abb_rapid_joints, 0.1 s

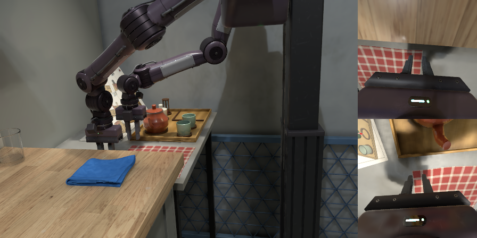R joints 17 2 -17 62 -29 -76 -39, 500 -110 45, 0 0 -100, -99 11 0, 24. L joints 59 12 -96 44 -59 -12 23, 527 125 45, 0 0 -100, 99 -11 0, 24. Torso joints 929. Base. Camera 111 1169 515, 15 -94 -30, -99 -14 -7
T_ROB_R: MoveAbsJ [17.2,1.8,-17.4,62.4,-29.2,-76.5,-38.9], vmax, fine, tool0;
T_ROB_R: g_MoveTo 24.4;
T_ROB_L: MoveAbsJ [59.0,12.5,-95.7,44.2,-59.3,-12.1,23.3], vmax, fine, tool0;
T_ROB_L: g_MoveTo 23.6;
Set_torso [929.4];
Set_base [0.0,0.0,0.0];

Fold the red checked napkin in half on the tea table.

T_ROB_R: MoveAbsJ [18.9,2.0,-19.2,56.9,-27.2,-71.9,-39.3], vmax, fine, tool0;
T_ROB_L: MoveAbsJ [57.0,8.9,-96.8,36.8,-56.5,-10.1,20.2], vmax, fine, tool0;
